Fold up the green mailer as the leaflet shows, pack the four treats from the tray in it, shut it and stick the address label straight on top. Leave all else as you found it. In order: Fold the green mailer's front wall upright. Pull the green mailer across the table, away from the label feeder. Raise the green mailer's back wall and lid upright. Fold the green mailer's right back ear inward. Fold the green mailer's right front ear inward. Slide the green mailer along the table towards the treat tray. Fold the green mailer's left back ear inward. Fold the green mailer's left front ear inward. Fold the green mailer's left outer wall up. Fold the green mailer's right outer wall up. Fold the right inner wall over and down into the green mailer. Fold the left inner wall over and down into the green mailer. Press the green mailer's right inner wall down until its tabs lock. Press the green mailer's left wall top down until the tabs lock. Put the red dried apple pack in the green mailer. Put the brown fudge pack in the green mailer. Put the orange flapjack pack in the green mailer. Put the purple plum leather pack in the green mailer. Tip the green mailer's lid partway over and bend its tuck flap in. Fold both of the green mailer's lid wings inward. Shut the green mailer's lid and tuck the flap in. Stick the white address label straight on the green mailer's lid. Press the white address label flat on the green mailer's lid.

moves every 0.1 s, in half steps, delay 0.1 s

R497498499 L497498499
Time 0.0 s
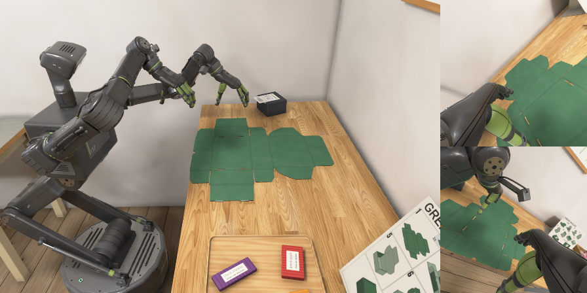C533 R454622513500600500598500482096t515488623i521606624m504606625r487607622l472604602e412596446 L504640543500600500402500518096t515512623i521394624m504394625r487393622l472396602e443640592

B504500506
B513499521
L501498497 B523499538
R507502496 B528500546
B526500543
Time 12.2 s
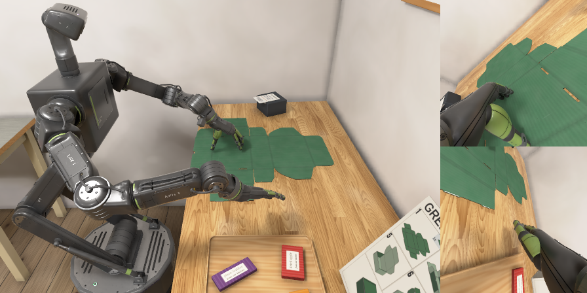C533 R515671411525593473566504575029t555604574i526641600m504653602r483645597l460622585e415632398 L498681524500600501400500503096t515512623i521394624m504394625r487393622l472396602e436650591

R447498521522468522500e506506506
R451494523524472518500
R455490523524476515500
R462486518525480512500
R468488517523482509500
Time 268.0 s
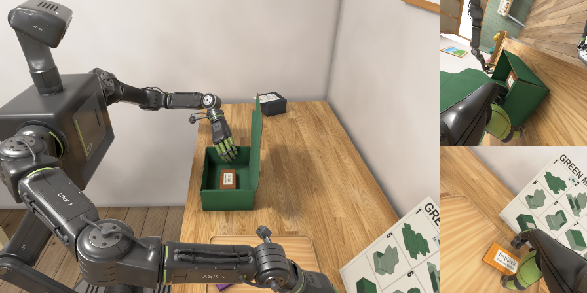C533 R540677350500600499599500517066t515506625i524587626m507587625r490540566l478539560e443612340 L499676502543589484512513599050t515485625i521421625m504421626r487420622l473419610e416641563

R494516499
R497516499
R498516501
R498514501
R497510499
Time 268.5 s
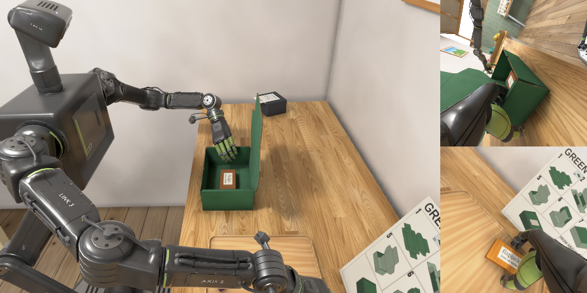C533 R539682350500600499599500517066t515506625i524587626m507587625r490540566l478539560e443614341 L499676502543589484512513599050t515485625i521421625m504421626r487420622l473419610e416641563

hold
hold
Rm500501500
hold
R497500499m499501500
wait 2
Rt500504500i500496500m500495500
hold
Ri500496500
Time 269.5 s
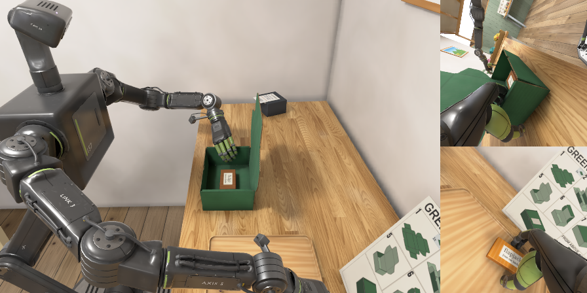C533 R539683350500600499599500517066t515506625i524587626m506587625r490540566l478539560e443615341 L499676502543589484512513599050t515485625i521421625m504421626r487420622l473419610e416641563

R497500499t500504500i500495500m500495500
Rt500504500m500495500
Rt500504500i500495500m500495500
Rt500504500i500495500m500495500
Rt500504500i500495500m500495500
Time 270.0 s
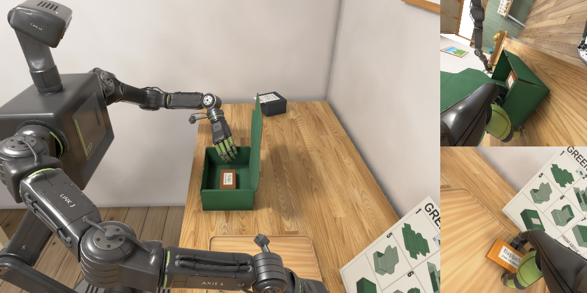C533 R539683350500600499599500517055t515510625i524582626m506579625r490540566l478539560e443615341 L499676502543589484512513599050t515485625i521421625m504421626r487420622l473419610e416641563

Rt500504500i500495500m500495500
Rt500505500i500495500m500495500
Rt500500499i500494500m500501500
Ri500494500
Ri500494500
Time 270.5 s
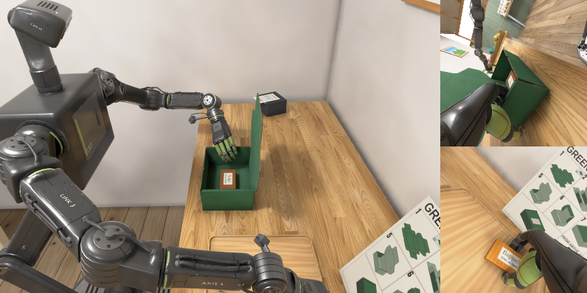C533 R539683350500600499599500517048t515512625i524576626m506575626r490540566l478539560e443615341 L499676502543589484512513599050t515485625i521421625m504421626r487420622l473419610e416641563

Rt500506500i499497499m500496499l500500499
R496490501t501512500i499496499m500494499r500500498l501500497
R496472501t501516499i499494498m500492498r500500497
R495452503
R486444512500502500500i499492499r500500497l501500497
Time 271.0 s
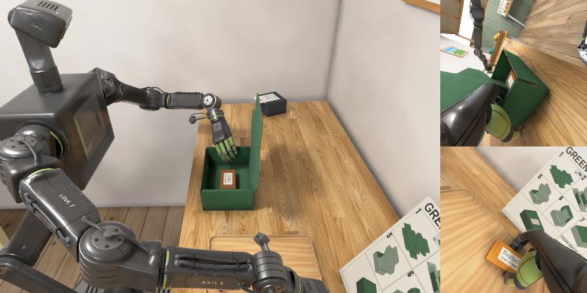C533 R539681349500600499599500517046t515514624i524574625m506574625r490540564l479539558e442614340 L499676502543589484512513599050t515485625i521421625m504421626r487420622l473419610e416641563

R472446523500504500500t501514498r500500497
R454452536501504502500e468460463
R440456547501504502500r500500497l500500498
R433460557500504500500
R433464565500504500500
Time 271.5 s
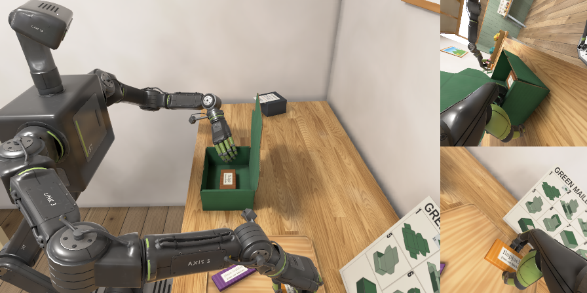C533 R530668357500600499599500514045t515514624i524574626m506574625r490540560l479539554e435604332 L499676502543589484512513599050t515485625i521421625m504421626r487420622l473419610e416642563

R433470569501504502500r500501498l500501498
R439474567501504502500
R445476566500504500500
R454478567500504500500r500501499l500501499
R456482568501504502500
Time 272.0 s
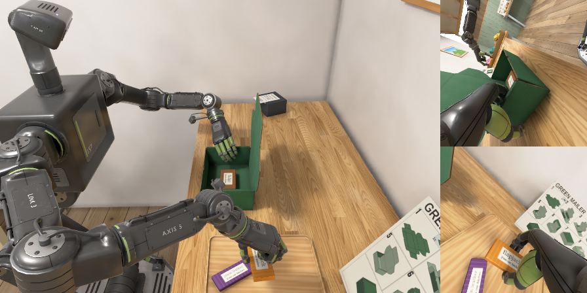C533 R514661374501600499599499510045t515514624i524574626m506574625r490541558l479540552e428601326 L499676502543589484512513599050t515485625i521421625m504421626r487420622l473419610e417642563

R459484571501504502500e517490510
R460484573r499501499l500501499
R461484574500502500500
R464488575501504502500
R468490577501504502500
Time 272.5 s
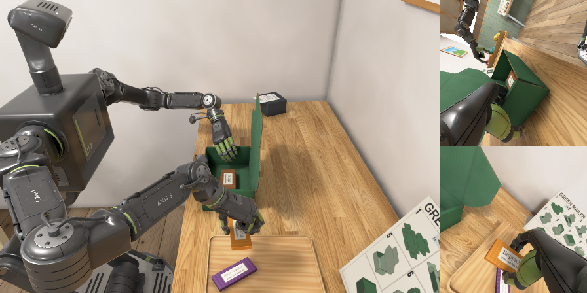C533 R503657393501600500600499507045t515514624i524574626m506574625r490542556l478542551e432599329 L499676502543589484512513599050t515485625i521421625m504421626r487420622l473419610e417641563

R473490578500504500500e548494543
R479492579500504500500
R486494579500504500500
R491498580500504500500
R496496580500504500500e553498568
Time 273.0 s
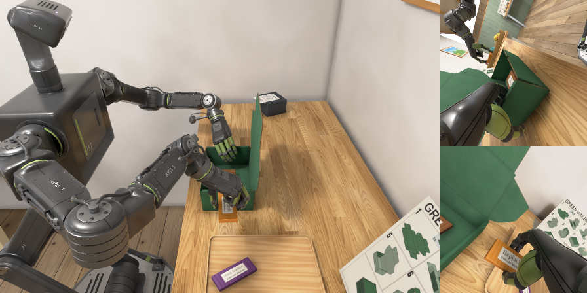C533 R497655414500600500600500502045t515514624i524574626m506574625r490542556l478542551e444599341 L499676502543589484512513599050t515485625i521421625m504421626r487420622l473419610e416641563

R499498580500504500500
R500498579500504500500
R500498579500504500500
R500498579500504500500e536498579
R500498579500504500500
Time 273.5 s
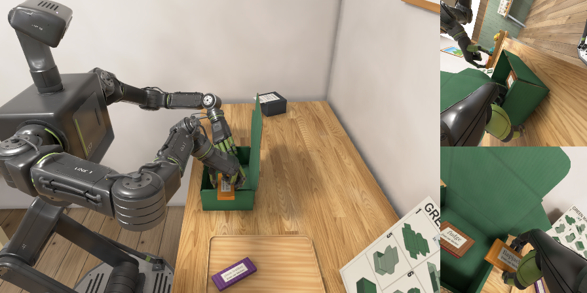C533 R497655436500600499600500498045t515514624i524574626m506574625r490542556l478542551e457600360 L499676502543589484512513599050t515485625i521421625m504421626r487420622l473419610e416641563

R502498578502504499500
R504504582
R508514584e516510588
R509524578 Le502500499
R507534568e506520573
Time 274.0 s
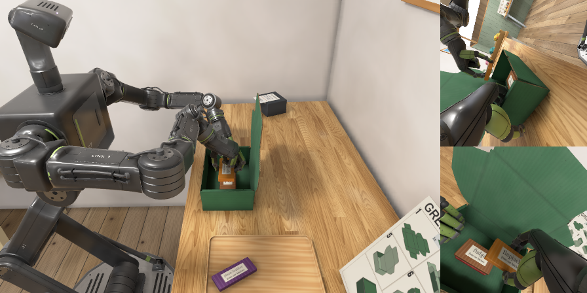C533 R498657458500600500600500496045t515514624i524574626m506574625r490542556l478542551e463601382 L499676502542589484512513599050t515485625i521421625m504421626r487420622l473419610e416641563

R500552550t500514499i500493499m500493499r500501499
R498556533
R494562516
R496550505
R497532499
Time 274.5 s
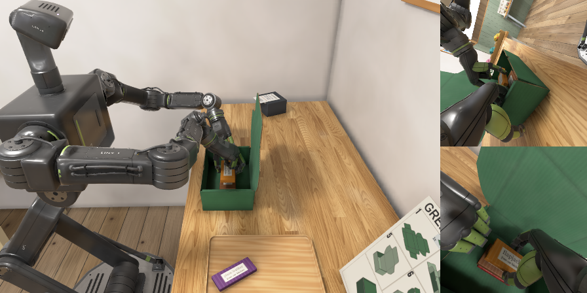C533 R499671471500600500600500496045t514514625i524574626m506574626r490543556l478542550e463609396 L499676502543589484512513599050t515485625i521421625m504421626r487420622l473419610e417642563

R498518497
R498510497
R498506497
hold
R499500498
